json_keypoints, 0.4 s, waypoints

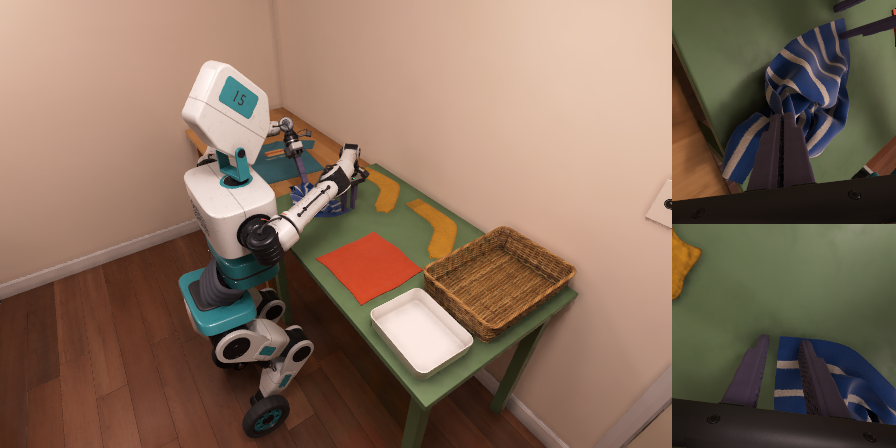R 539 62 13, -5 0 -100, -100 0 5, 34. L 450 274 72, -3 -59 -81, -13 -80 59, 2. Base. Camera -218 -1026 944, 43 67 -61, 84 -55 -2
{"right": {"points": [544.8, 61.5, 133.2, 565.9, 61.8, 12.0, 511.9, 61.6, 14.7]}, "left": {"points": [453.8, 344.4, 168.6, 448.6, 265.1, 78.0, 451.4, 282.6, 65.2]}, "base": [0.0, 0.0, 0.000]}

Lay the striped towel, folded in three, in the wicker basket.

{"right": {"points": [545.2, 61.5, 131.3, 550.2, 61.7, 10.9, 527.6, 61.4, 12.0]}, "left": {"points": [455.0, 344.3, 168.3, 449.0, 266.1, 76.9, 451.7, 282.1, 65.3]}, "base": [0.1, 0.0, 0.000]}
